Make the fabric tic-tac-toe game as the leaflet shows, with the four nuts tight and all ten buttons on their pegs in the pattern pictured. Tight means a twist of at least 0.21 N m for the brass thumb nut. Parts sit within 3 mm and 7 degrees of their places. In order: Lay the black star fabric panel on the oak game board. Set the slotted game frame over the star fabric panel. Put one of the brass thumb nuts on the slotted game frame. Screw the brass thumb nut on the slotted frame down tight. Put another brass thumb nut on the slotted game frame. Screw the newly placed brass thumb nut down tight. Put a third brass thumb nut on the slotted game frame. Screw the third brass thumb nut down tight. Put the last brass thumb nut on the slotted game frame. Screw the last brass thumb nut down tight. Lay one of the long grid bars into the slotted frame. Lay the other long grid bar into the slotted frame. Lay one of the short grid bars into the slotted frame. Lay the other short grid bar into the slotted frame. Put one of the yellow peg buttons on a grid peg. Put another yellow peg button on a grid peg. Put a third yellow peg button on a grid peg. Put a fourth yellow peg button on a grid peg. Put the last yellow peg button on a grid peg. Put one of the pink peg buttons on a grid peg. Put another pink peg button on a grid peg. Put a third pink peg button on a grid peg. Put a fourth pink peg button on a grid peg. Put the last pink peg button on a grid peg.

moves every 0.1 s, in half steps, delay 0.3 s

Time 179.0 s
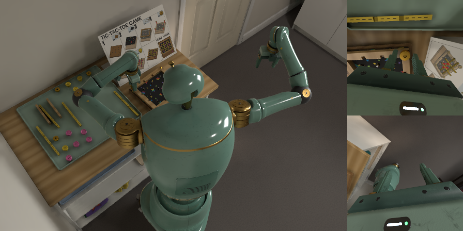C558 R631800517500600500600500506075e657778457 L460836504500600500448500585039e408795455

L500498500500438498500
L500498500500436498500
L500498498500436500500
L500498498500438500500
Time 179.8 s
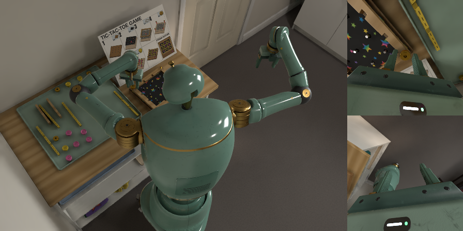C558 R631800517500600500600500506075e657778457 L460836504501600500400501509039e407787455

L498498500500436500500
L498500498500438500500
L500498498500438500500
L500498498498436500500
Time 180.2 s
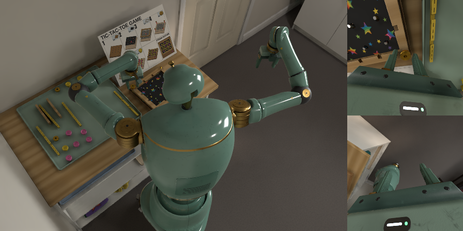C558 R631800517500600500600500506075e657778457 L460836504501600500407501463039e406784455

L502498500498436500500
L500500500500438500500
L500498500500438500500
L500498498500438500500
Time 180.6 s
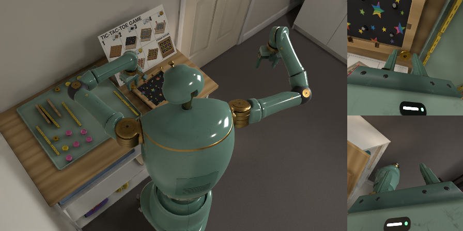C558 R631800517500600500600500506075e657778457 L460836504501600500434500425039e406781455

L500498500500436500500
L500500498500450500500
L500498498500476500500
hold
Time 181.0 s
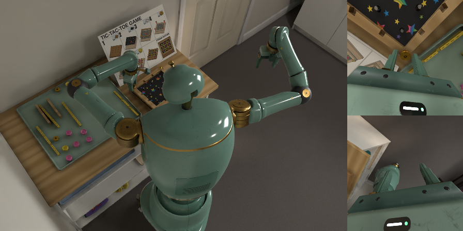C558 R631800517500600500600500506075e657778457 L460836504501600500474501404039e407777455

hold
L500500500
hold
hold
hold
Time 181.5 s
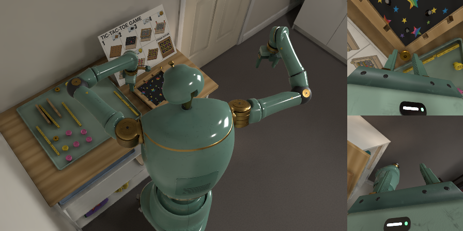C558 R631800517500600500600500506075e657778457 L460836504500600500490500400039e407776455

L500498498500500500496
hold
L500500500500500500496
L500500500
L500500498500500500496
L500498498
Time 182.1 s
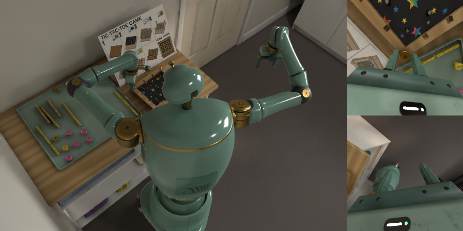C558 R631800517500600500600500506075e657778457 L460836504500600500490500401035e407776455

L500498500500500500496
hold
L500498500500500500496
hold
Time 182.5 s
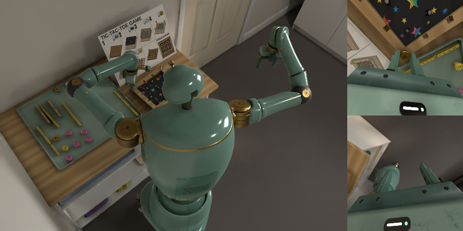C558 R631800517500600500600500506075e657778457 L460836504500600500490500401027e407776455

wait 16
L500498498502518500500
L500498498502550500500
L500498498500574500500
L500498498500570500500
L500500498500550500506
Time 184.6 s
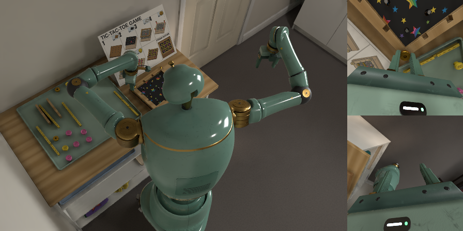C558 R631800517500600500600500506075e657778457 L460836504500600500486500401025e407776455

L500500500500534500506
L498500500500528500500
L500500498500528500500
L500500498502528500500
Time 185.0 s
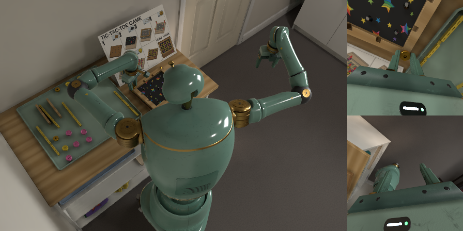C558 R631800517500600500600500506075e657778457 L460836504501600500444501417027e406779455

L500500498500528500500
L498500498500528500500
L500500500500528500500
L500498500500538500500
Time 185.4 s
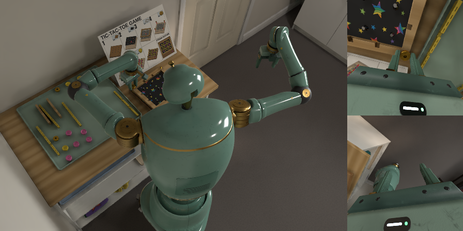C558 R631800517500600500600500506075e657778457 L460836504501600500428501430027e406781455

L500498500500560500500
L500498498502576500500
L500500498502580498506
L500500500500582500506
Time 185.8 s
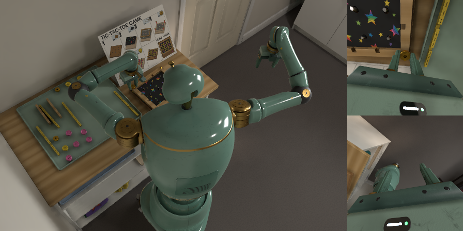C558 R631800517500600500600500506075e657778457 L460836504501600500414500449026e406783455

L500500500500582500500
L500500500500570500500
L498500498500548498500
L498500498500532500506
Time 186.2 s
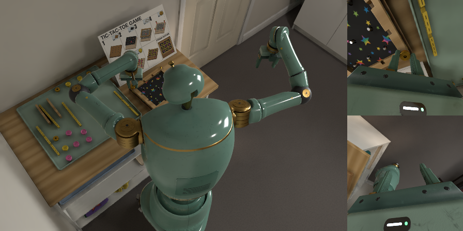C558 R631800517500600500600500506075e657778457 L460836504501600500400501503027e407787455

L500500500500528500500
L500498500500528500500
L500498500502528500506
L500498498502530500500
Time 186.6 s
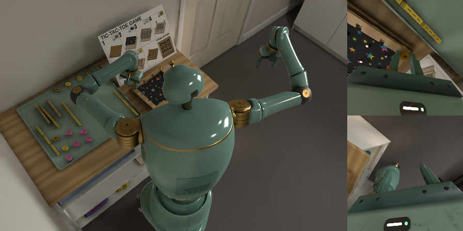C558 R632800517500600500600500506075e657778457 L460836504501600500409501541026e407790455

L500498498500528500500
L500500500500528500506
L500500500500490500500
hold
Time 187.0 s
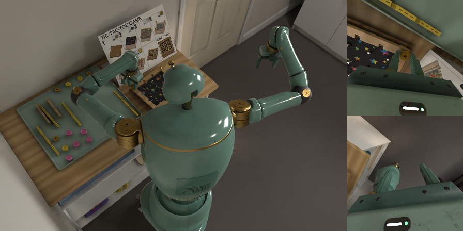C558 R631800517500600500600500506075e657778457 L460836504501600500419500558027e407791455

hold
hold
hold
L500500500500500500514
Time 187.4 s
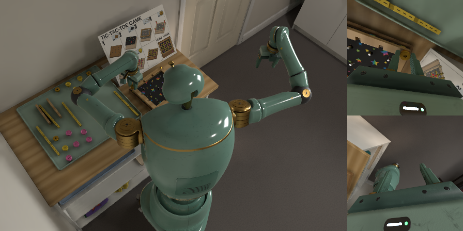C558 R631800517500600500600500506075e657778457 L460836504501600500419501559027e407791455

L500500500500500500513
hold
L500498498
hold
hold
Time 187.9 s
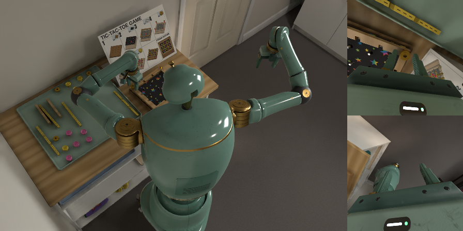C558 R631800517500600500600500506075e657778457 L460836504501600500419501559040e408791455

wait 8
L500500498500486500500
L500500498500462500500
L500498500500444500500
L500498500500436500500
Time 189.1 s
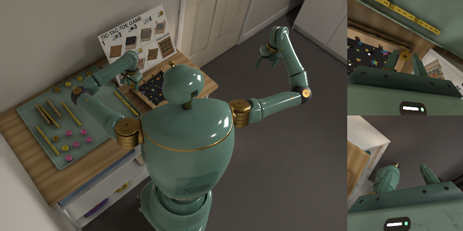C558 R631800517500600500600500506075e657778457 L460836504501600500419501558040e407791455

L500498498500436500500
L500498498500438500500
L498498500500452500500
L498498500500476500500
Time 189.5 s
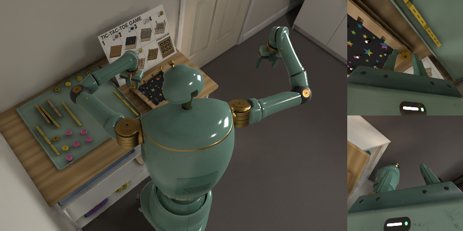C558 R631800517500600500600500506075e657778457 L460836504501600500402501521040e407788455

hold
L500500498500500500500
hold
hold
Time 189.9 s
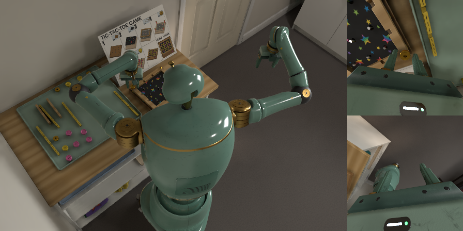C558 R631800517500600500600500506075e657778457 L460836504501600500400501494040e407786455

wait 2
L500498500500500500492
hold
L500500500500500500492
hold
L500500498500500500492
hold
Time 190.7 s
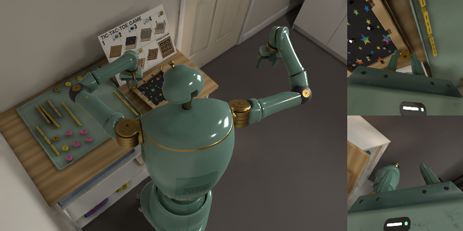C558 R631800517500600500600500506075e657778457 L460836504501600500400501494032e407786455

L500500498500500500492
hold
hold
hold
L500498500
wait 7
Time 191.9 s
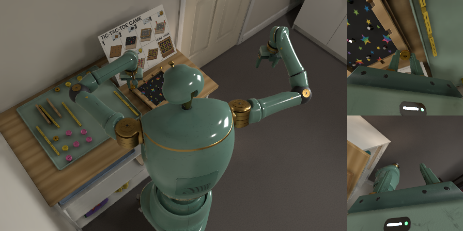C558 R631800517500600500600500506075e657778457 L460836504501600500400501494027e407786455

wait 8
L500498498500504500500
L500498498500512500500
L500498498500520500500
L500500500502524500500
L500500500502524500500
L500500498500524500500
L500500498500524500500
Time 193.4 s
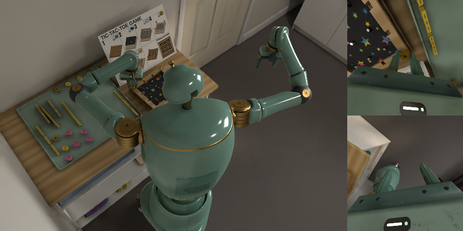C558 R631800517500600500600500506075e657778457 L460836504501600500400501501027e407786455

L500500500500522500500
L500498500500522500500
L500498500500522500500
L500500498500522500500
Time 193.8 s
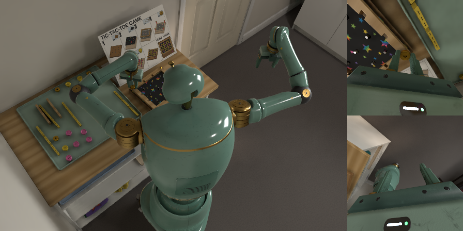C558 R631800517500600500600500506075e657778457 L460836504500600500402500518026e407788455

L500500498500522500492
L500500498500524500500
L500500498500524500500
L500500500500500500500
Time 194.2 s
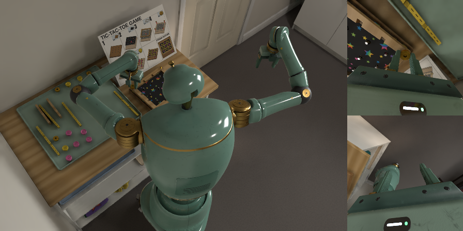C558 R631800517500600500600500506075e657778457 L460836504500600500406500533025e407789455

L500500500500490500500
hold
hold
hold
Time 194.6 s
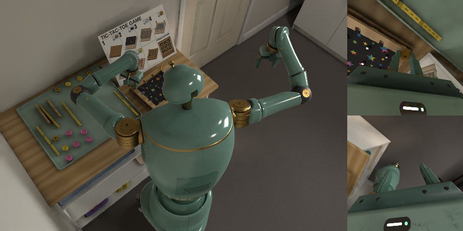C558 R631800517500600500600500506075e657778457 L460836504500600500409500543025e407789455

L500498498500498500515
hold
hold
hold
L500500500
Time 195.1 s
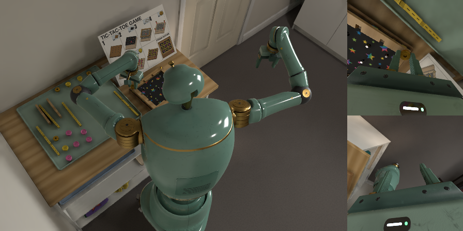C558 R631800517500600500600500506075e657778457 L460836504500600500408500540033e407789455

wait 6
L500490498
L500482498
L500474498
L498472500500496500500
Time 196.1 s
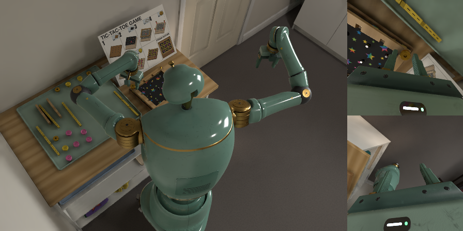C558 R631800517500600500600500506075e657778457 L460836504500600500408500540040e407789455

L498476498500490500500
L496484498500482500500
L493492493500476500500
L485494488500472500500
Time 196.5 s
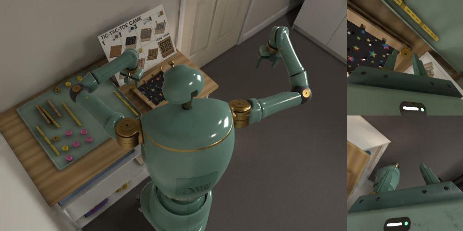C558 R631800517500600500600500506075e657778457 L460831504500600500408500539040e407786455

L478494481500468500500
L473496475500466500500
L467498470500464500500
L466500468500466500500
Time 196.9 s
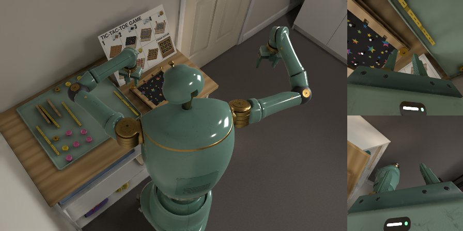C558 R631800517500600500600500506075e657778457 L458829503500600500403500523040e406783454

L464500468498466500500
L462500467498466500500
L461500469500464500500
L461500469500466500500
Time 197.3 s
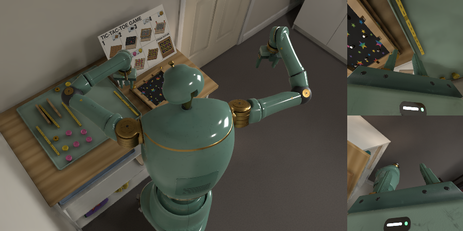C558 R631800517500600500600500506075e657778457 L452829497500600501400500498040e400781446

L461500469500466500500
L463500470498466500500
L464500468498466500500
L464498468500464502500
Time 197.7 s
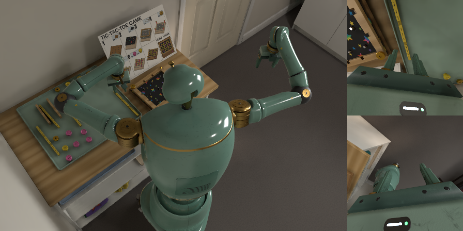C558 R631800517500600500600500506075e657778457 L444829490501600501404501473040e395780437

L462500465500464502500
L462502465500466500500
L462502465498466500500
L460500467498466500500
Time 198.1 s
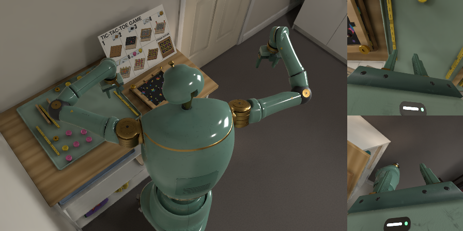C558 R631800517500600500600500506075e657778457 L436829484500600500414501449040e391779427

L459498469500466500500
L461498469500466500500
L464500468500466500500
L464502466500464500500
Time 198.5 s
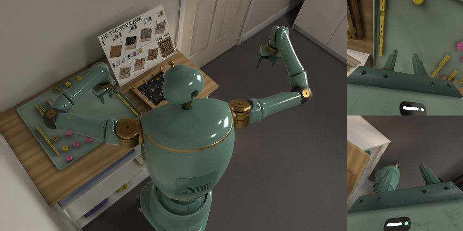C558 R631800517500600500600500506075e657778457 L428829477500600500430500429040e388779416

L462502465500464502500
L458502467498466502500
L460500467498466500500
L460498465500466500500
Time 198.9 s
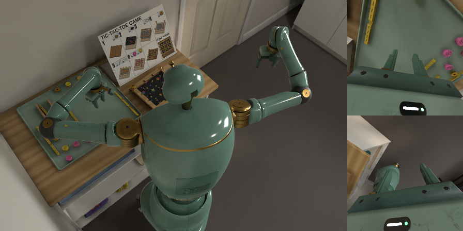C558 R631800517500600500600500506075e657778457 L420829470501600501450501413040e387779405

L460498463500466500500
L458500463500466500500
L458500463500466500500
L458498465500464500500
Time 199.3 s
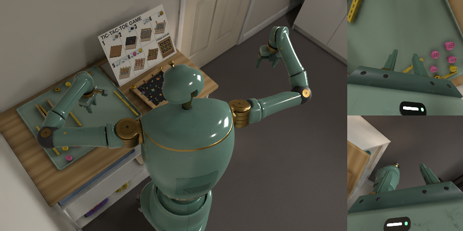C558 R631800517500600500600500506075e657778457 L411829463500600500474500403040e388780394

L460498465498464500500
L460502465498466502500
L460504463500466502500e513506461
L458504463500466500500e513508461
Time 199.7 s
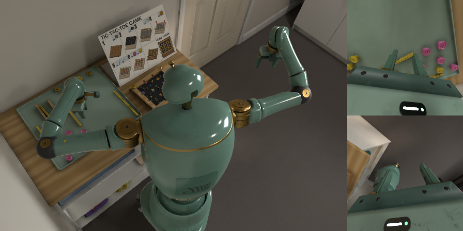C558 R631800517500600500600500506075e657778457 L403829455501600501499501400040e390780384

L456502465500466500500
L456500465500466500500
L458500463500464500500
L460500463500464500500
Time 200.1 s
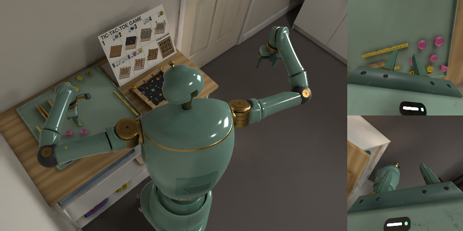C558 R631800517500600500600500506075e657778458 L394830447500600500525500403040e392781375

L460502465500466500500
L460502467500466502503
L460502467498466502500e510504481
L462502467500466500496
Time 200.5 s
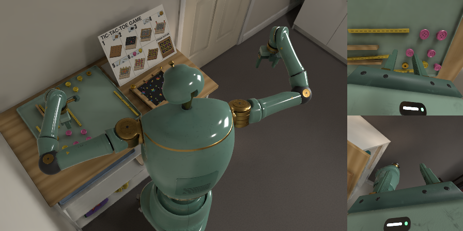C558 R631800517500600500600500506075e657778457 L385830440501600501549500413040e395780368

L467504472500468500500
L473508477500470500500
L476516479500478500500
L478526483500488500500
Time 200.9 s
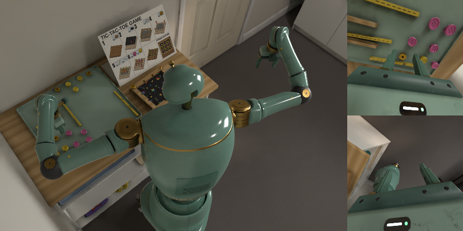C558 R631800517500600500600500506075e657778458 L377831433500600500569500428039e398781364

L485534488
L495540493500498502500
L500534496e502512498
L500524498
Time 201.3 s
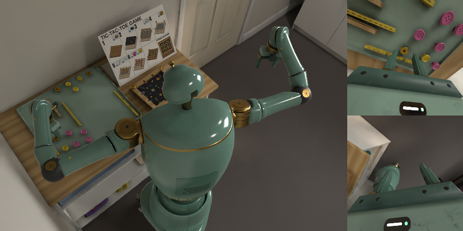C558 R631800517500600500600500506075e657778458 L371835429501600500580500440039e399781362

L500518500
L500518502
L500518500
L500514500
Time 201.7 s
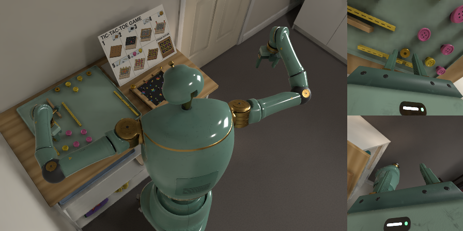C558 R631800517500600500600500506075e657779458 L370842428500600500580500441039e399783361

L502508498
hold
hold
hold
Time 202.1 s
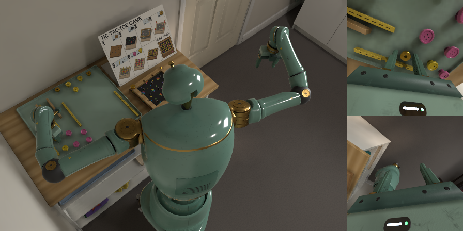C558 R631800517500600500600500506075e657779458 L370845428500600500580500441039e399783362

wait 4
L500500498500500500495
hold
L500498498500500500495
L500498498
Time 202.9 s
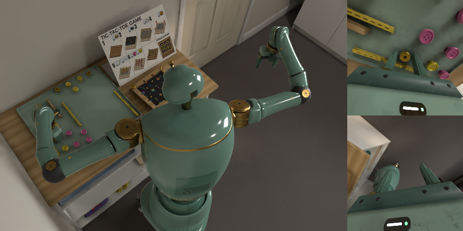C558 R631800517500600500600500506075e657779458 L371846428500600500580500441039e399783362

L500500498500500500495
hold
L500500500500500500495
hold
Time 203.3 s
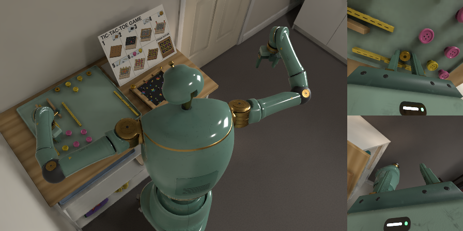C558 R631800517500600500600500506075e657779458 L371846427500600500580500441026e399783361

L500500500500500500495
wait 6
L500492500
L500484500
L500474498
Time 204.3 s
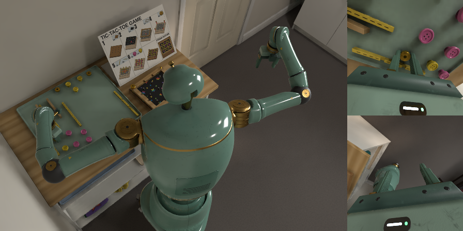C558 R631800517500600500600500506075e657779458 L371846427500600500580500441025e399783361

L502468498500502500500
L502458500e500498498
L504448502500504500500e498498502
L513446510500504500500
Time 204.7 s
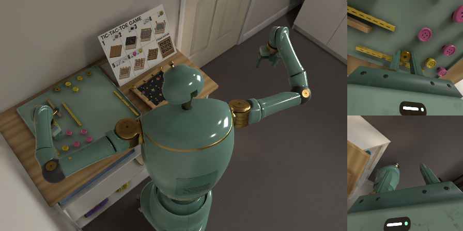C558 R631800517500600500600500506075e657779458 L371842427500600500580500440025e400782361

L526456519500506498500
L545474531498506498500
L562488541498506500500
L577496551500508500500e482498532
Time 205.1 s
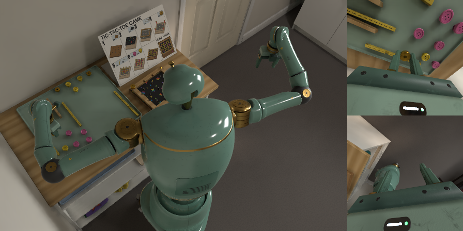C558 R631800517500600500600500506075e657778457 L373832429500600501579501438025e399781361

L584498558502508498500e479502542
L583498562500508498500e476500554
L581500562500506498500
L581500562500508500500
